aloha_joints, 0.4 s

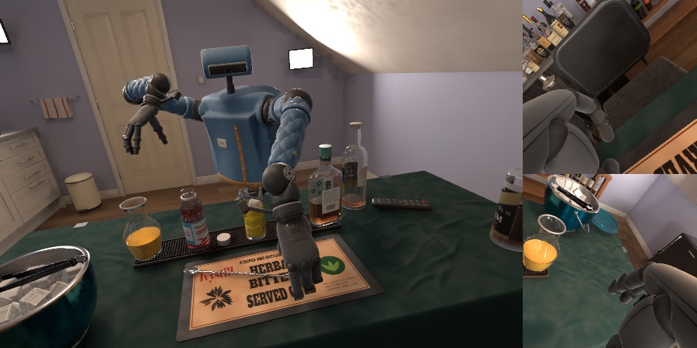R joints 125 15 -88 98 -104 90 -98, 563 2 1018, 0 0 -100, 100 0 0, 96, tips 17 -13 122, 29 106 124, 6 107 125, -18 107 121. L joints -57 139 17 50 106 -36 56, 684 631 811, -3 8 -100, -68 -73 -4, 9, tips 17 -28 108, 26 -64 109, 6 -44 75, -13 -40 67. Torso joints 216. Camera 1030 834 1218, -74 -57 -37, -58 81 -9
[-0.991, 2.426, 0.297, 0.874, 1.857, -0.621, 0.986, 0.09, 0.017, -0.028, 0.108, 0.026, -0.064, 0.109, 0.006, -0.044, 0.075, -0.013, -0.040, 0.067, 2.176, 0.269, -1.542, 1.709, -1.820, 1.566, -1.705, 1.00, 0.017, -0.013, 0.122, 0.029, 0.106, 0.124, 0.006, 0.107, 0.125, -0.018, 0.107, 0.121, 0.216]

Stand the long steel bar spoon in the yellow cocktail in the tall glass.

[-0.826, 2.355, 0.259, 1.249, 1.524, -0.616, 1.329, 0.10, 0.017, -0.028, 0.107, 0.025, -0.064, 0.109, 0.006, -0.044, 0.075, -0.013, -0.041, 0.067, 2.175, 0.269, -1.543, 1.708, -1.821, 1.564, -1.705, 1.00, 0.017, -0.013, 0.122, 0.029, 0.106, 0.124, 0.006, 0.107, 0.125, -0.018, 0.107, 0.121, 0.217]
